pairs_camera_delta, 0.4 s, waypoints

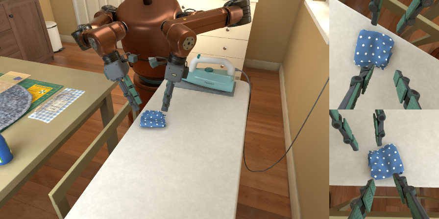R -112 -28 943, 41 82 40, -7 47 -88, 45. L 5 -30 953, -20 78 59, 8 -59 80, 49. Camera 1302, 0 -81 -59

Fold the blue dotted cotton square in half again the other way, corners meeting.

R: position x=+19 y=-1 z=+3 rotation rx=+2.1 ry=-1.8 rz=+2.4 grip=-35 | L: position x=-10 y=-2 z=+7 rotation rx=+0.1 ry=+0.0 rz=+0.0 grip=-39
